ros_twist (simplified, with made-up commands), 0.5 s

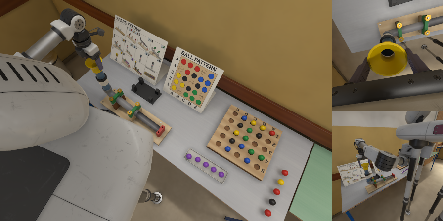R 551 272 1111, -2 1 -100, -25 -97 -1, 78. Base. Camera 129 -273 1770, 42 18 -89, 37 -93 -1

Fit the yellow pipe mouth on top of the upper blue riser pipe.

twist: {linear: {x: 0.000, y: 0.000, z: -0.024}, angular: {x: 0.00, y: 0.00, z: 0.00}}
gripper: {position: 0.068}
cmd_vel: {linear: {x: 0.000, y: 0.000}, angular: {z: 0.000}}
